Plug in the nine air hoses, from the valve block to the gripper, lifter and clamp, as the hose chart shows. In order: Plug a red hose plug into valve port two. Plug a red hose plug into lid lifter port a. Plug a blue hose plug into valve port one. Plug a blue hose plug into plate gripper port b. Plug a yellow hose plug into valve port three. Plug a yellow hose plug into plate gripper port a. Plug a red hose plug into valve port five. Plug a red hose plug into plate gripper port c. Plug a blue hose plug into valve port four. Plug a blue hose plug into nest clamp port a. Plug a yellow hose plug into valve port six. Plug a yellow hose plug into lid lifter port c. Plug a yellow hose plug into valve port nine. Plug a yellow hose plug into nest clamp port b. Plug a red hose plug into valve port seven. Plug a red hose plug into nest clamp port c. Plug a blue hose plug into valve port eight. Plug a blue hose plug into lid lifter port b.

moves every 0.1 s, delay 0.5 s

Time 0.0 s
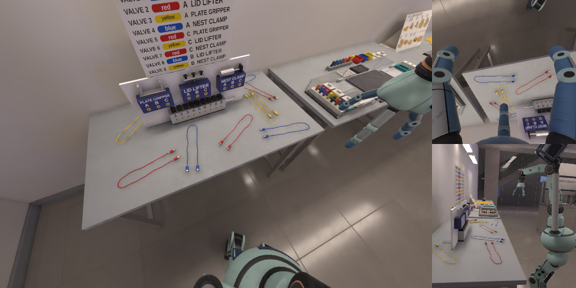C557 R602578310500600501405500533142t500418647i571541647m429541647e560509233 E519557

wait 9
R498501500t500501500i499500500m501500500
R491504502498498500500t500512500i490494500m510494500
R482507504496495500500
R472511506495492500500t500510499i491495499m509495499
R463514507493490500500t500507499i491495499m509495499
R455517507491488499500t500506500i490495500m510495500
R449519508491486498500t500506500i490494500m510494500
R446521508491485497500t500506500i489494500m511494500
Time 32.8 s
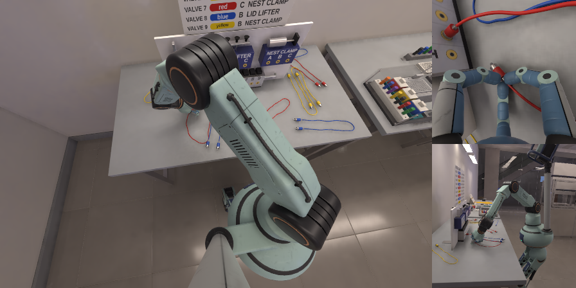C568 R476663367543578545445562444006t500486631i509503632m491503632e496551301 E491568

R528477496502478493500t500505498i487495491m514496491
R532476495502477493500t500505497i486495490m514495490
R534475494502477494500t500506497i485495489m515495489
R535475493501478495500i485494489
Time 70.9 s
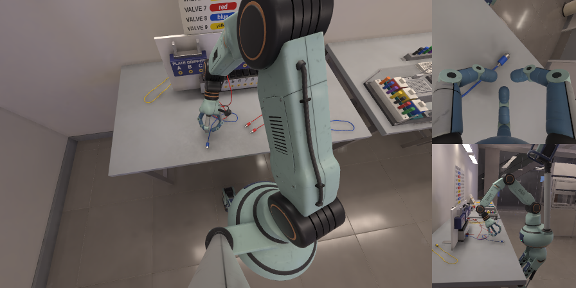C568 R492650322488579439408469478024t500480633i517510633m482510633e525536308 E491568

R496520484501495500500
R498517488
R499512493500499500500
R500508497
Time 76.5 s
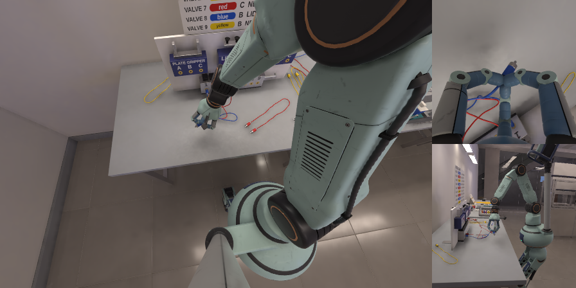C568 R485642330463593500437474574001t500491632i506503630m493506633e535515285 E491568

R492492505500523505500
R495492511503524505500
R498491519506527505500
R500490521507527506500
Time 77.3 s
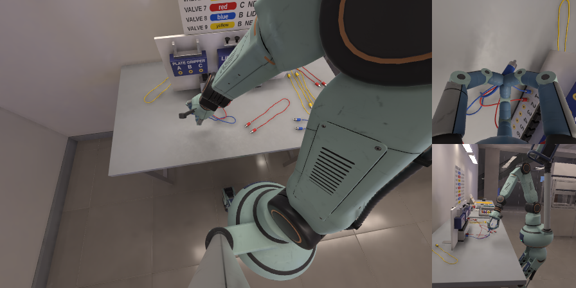C568 R480635338464587533505466594001t500491632i506503630m493506633e535511276 E491568

R495489516507527511500
R494490519507525511500
R493493526506521509500
R492497531505515507500
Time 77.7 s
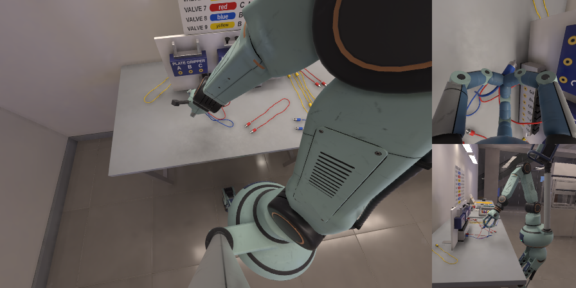C568 R479630346473580553545461581000t500491632i506503630m493506633e533511275 E491568

R493501532503508504500
R496502528501503502500
R498502521
R499501514501500500500
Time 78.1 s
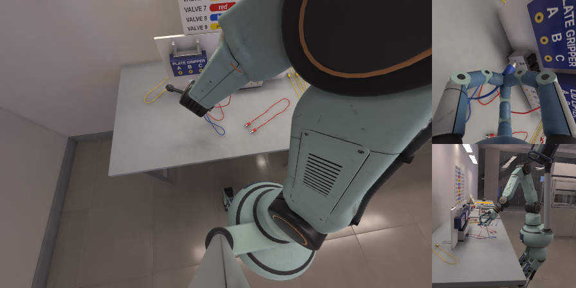C568 R477626355484571569577465553001t500491632i506503630m493506633e529513276 E491568

hold
hold
hold
R500500500
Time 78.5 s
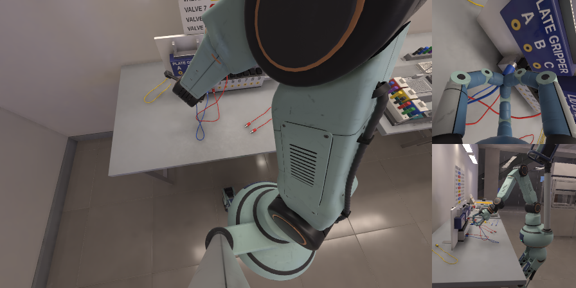C568 R475626368489568573585468543001t500491632i506503630m493506633e524517282 E491568

hold
R499500504501501500500
R498499507501503500500
R498499509501504500500
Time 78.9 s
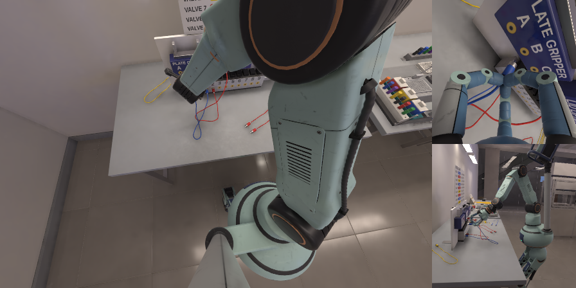C568 R475626370489567573585468543001t500491632i506503630m493506633e523519284 E491568

R498499509502503500500
R499499508
R499499507
R499500506
R499500506
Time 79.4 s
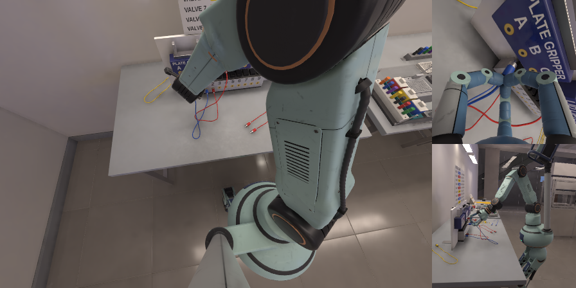C568 R475626372490567574585467541001t500491632i506503630m493506633e522519285 E491568

R499500506
R499500507
R499500508500501501500
R499500510
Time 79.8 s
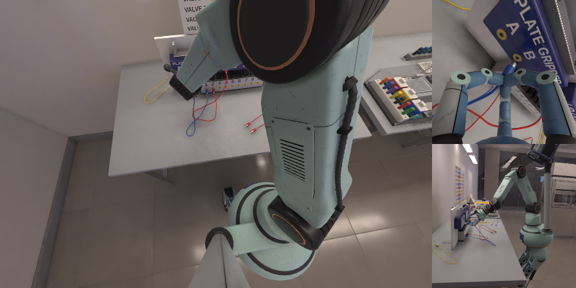C568 R474625376492565575587467538001t500491632i506503630m493506633e521521287 E491568

R499500512
R498500513
R498500513
R499500511
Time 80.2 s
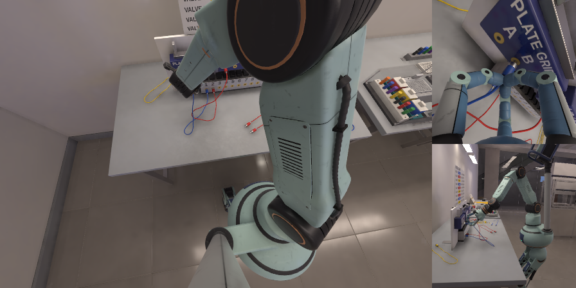C568 R474626378492565575586467538001t500491632i506503630m493506633e520522288 E491568

R499501512
R499501511
R500501507
R500501503
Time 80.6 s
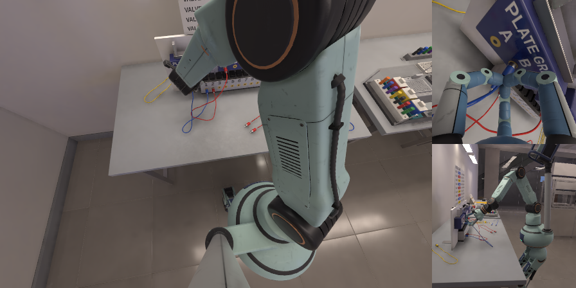C568 R473625380492566575587468537001t500491632i506503629m493506633e520523290 E491568

R501501500
R501501497
R501501497
hold
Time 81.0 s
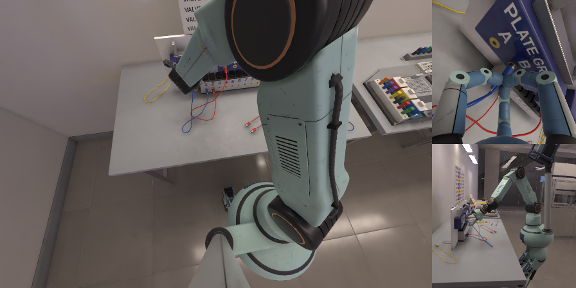C568 R473625381492566575587468537001t500490632i505503629m492505632e520523290 E491568

hold
Rt500510493
Rt500506495i494497495m509493491
Rt500498498i502502499m499498496
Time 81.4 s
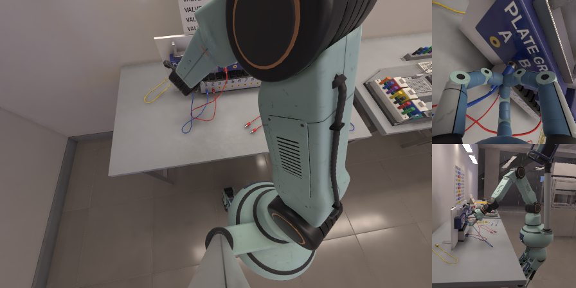C568 R473625379492565575587467537001t500491632i506503630m493506633e520522288 E491568

Rt500490500i510506502m491503499
Rt500489501i511507503m489504500
R500499500t500491502m490505502
Rt500496500m495503501
Rt500499500
hold
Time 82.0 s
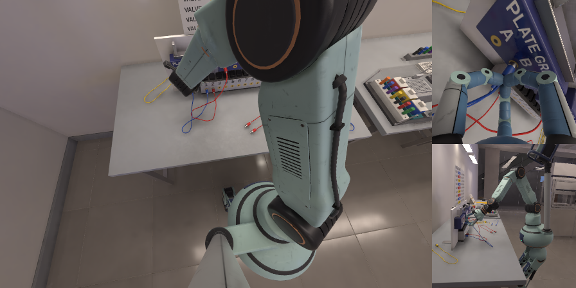C568 R474626379492565575587467537001t500491632i506503630m493506633e520522288 E491568

hold
R500500501
hold
hold
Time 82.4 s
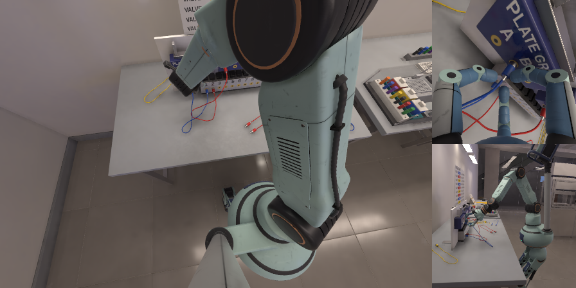C568 R474626379492565575587467537024t500480633i517510633m483510633e520522288 E491568

R500499499
R500497498
R501494496
R501491493
R501490491
R501490491
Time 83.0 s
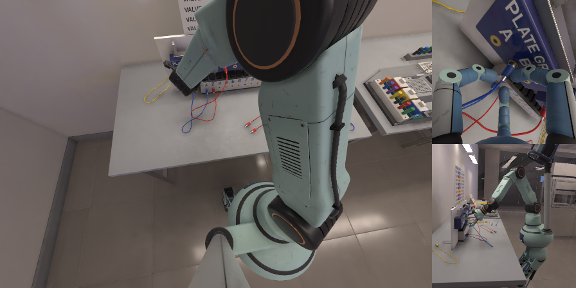C568 R474626379492565575587468537025t500480633i517510633m482510633e520522288 E491568

R501493494
hold
hold
R501497491t500497500i503502500m498501500
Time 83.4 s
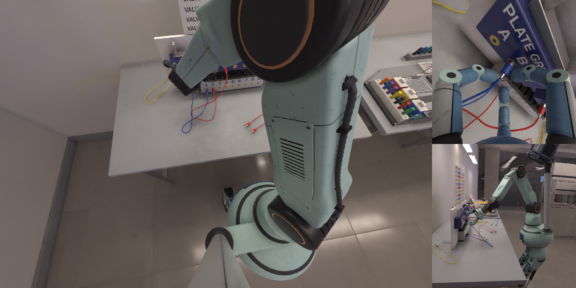C568 R474623377492565575587467537025t500480633i517510633m482510633e521520286 E491568

R502493480
R503492470
R501494465499502502500
R491501466497506508500
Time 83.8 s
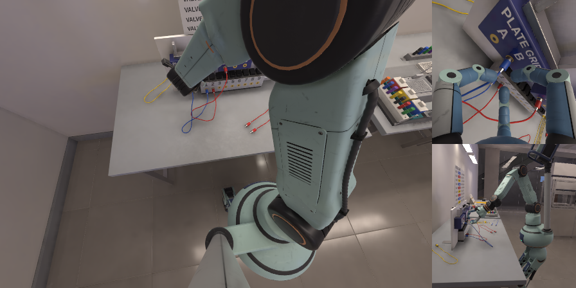C568 R474620375492565575587467537025t500480633i517510633m482510633e523518284 E491568

R481509471495509513500
R474514481494511515500
R471514490494513516500
R470514497494514516500
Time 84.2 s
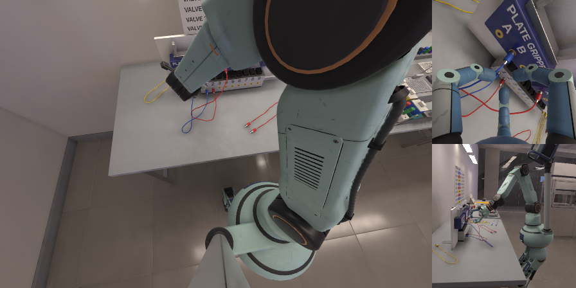C568 R475618367492565575587468537030t500477633i520511633m481511633e525515279 E491568

R470513501495514516500
R470513505495513516500
R471513507495514516500
R472512508496514516500
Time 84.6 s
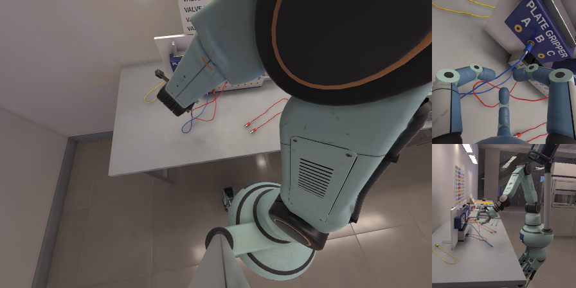C568 R468621355490568572595485527030t500477633i520512633m480511633e523514276 E491568

R471512508496514516500
R471512508496514516500
R472512508496514516500
R472512509496515516500
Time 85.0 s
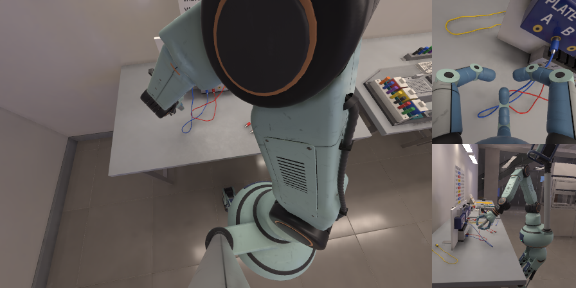C568 R455627355488571569599510506030t500477633i520512633m480511633e514520279 E491568

R473511509496515516500
R474511511497514516500
R476510513497514516500
R477509515497515516500
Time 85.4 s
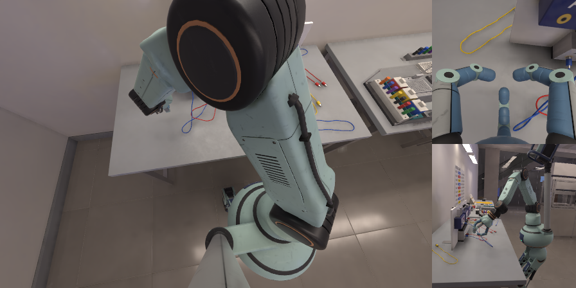C568 R442632358486573567593533483030t500477633i520512633m480511633e505527283 E491568

R478508516497515516500
R479508516497514516500
R480508517497514516500
R481509516497513515500
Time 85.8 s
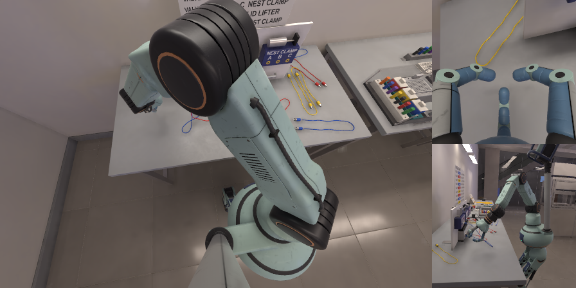C568 R430638362484573566576552461030t500477633i520512633m480511633e498536287 E491568

R483510515498511513500
R487513515499508510500
R490515514499505507500
R493514511499503504500
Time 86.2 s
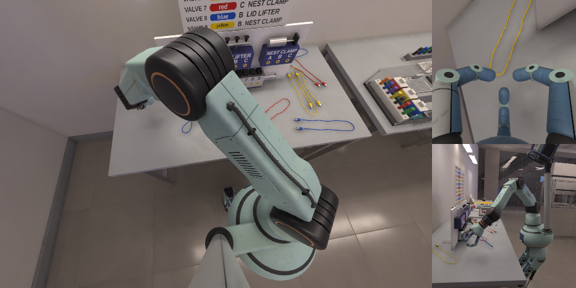C568 R420641369481572566551565443030t500477633i520512633m480511633e492545291 E491568

R496511507500501502500
R498506504
hold
R500500500
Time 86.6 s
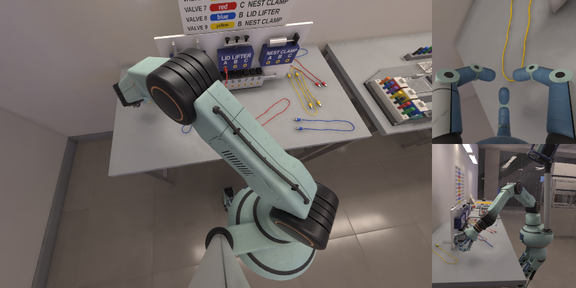C568 R413646376479571567527570434030t500477633i520512633m480511633e487555294 E491568

hold
hold
Rt500509504i496498502m503498503
Rt500525507i496500514m503498514
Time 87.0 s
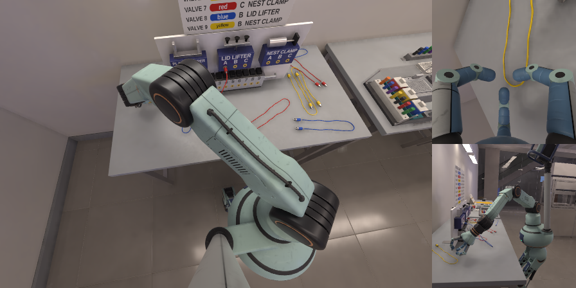C568 R411651380478571567522571433030t500477633i520512633m480511633e486560296 E491568

Rt500541504i498502521m502498520
Rt500548492i494501518m500499518
Rt500531491m504497508
hold
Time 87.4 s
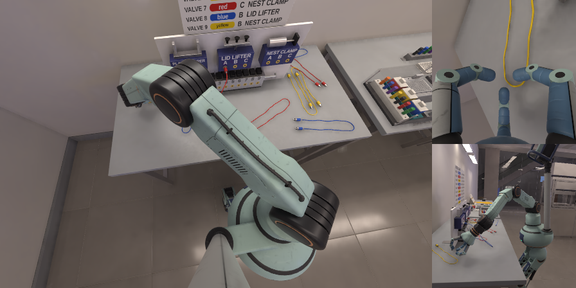C568 R411651380478571567522571433030t500477633i520512633m480511633e486560296 E491568

Rt500505497i496498499m505497500
Rt500498502i495496495m504498497
Rt500489507i497496486m506497486
Rt500476514i500496468m504498467
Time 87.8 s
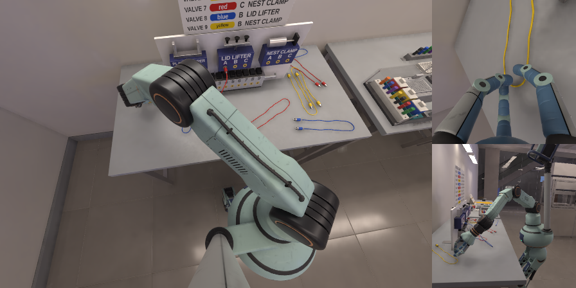C568 R411651380478571567522571433027t500516640i520515654m479511653e486560296 E491568

Rt500474512i508501460m495503459
Rt500483507i509503468m491506468
Rt500486507
Rt500491504i503503497m497503497
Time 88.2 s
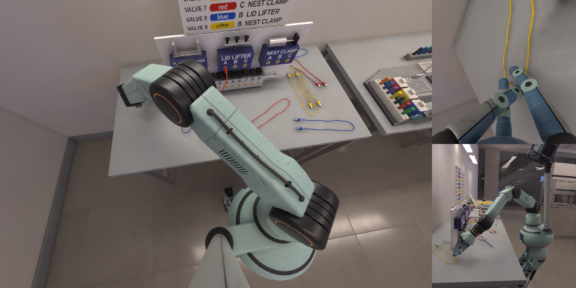C568 R411651380478571567522571433027t500531632i511511654m485508655e486560296 E491568

Rt500494502i501501498m499501498
R500501501t500496501
R498508502500501500500
R496516504
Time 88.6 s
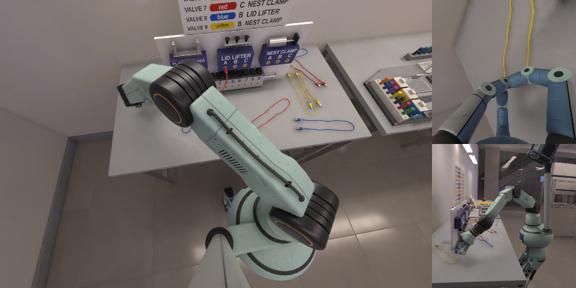C568 R411651380478571567522571433011t500509644i514507615m486507616e486560296 E491568

R495520505
R495519505
R497515503
R499512501
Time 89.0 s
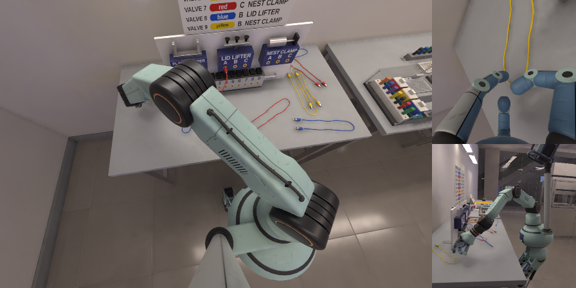C568 R411651380478571567522571433009t500500647i516509609m484509609e486561296 E491568

R500508500
R500506500
R500503500
hold
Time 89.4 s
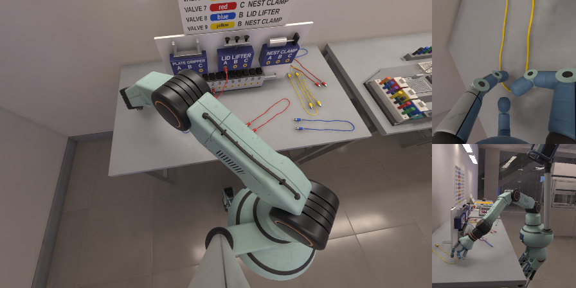C568 R409659382478571567522571433009t500500647i516509608m484510608e483568298 E491568

hold
hold
hold
R500501500
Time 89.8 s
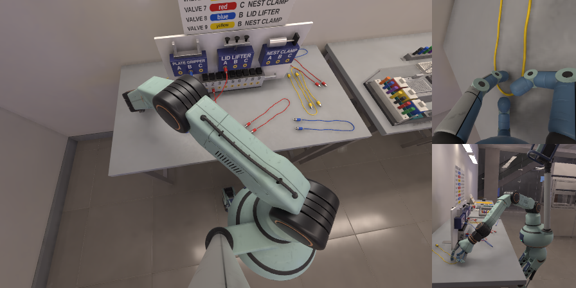C568 R409663382478571567522571433009t500500647i516509608m484510608e482571298 E491568

R500502500
R500502500
R498501498
R495501494
R490502488
R485501481
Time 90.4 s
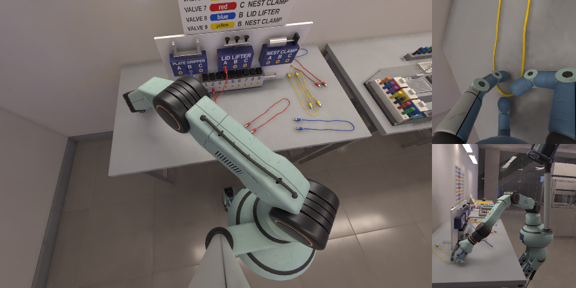C568 R409663382478571567522571433009t500500647i516509608m484510608e482572298 E491568

R480501474t500501499
R475501468
R476501461
R483501455t500502499
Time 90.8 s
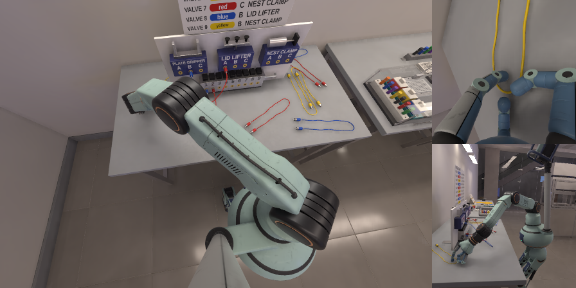C568 R407664380478571567522571433009t500500647i516509608m484510608e482572298 E491568

R492500452
R499500451t500503498
R505500451t500503498
R510501452
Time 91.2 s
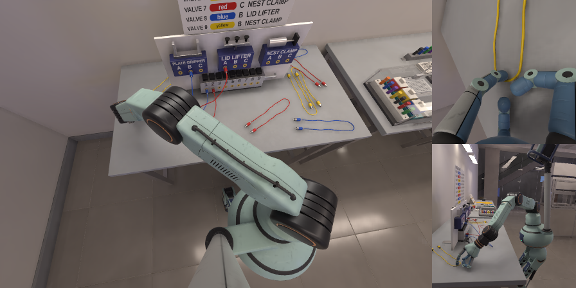C568 R398664368478571567522571433010t500498647i516509608m484510608e477573292 E491568

R513501453
R515501453
R516501454t500503499
R516501456
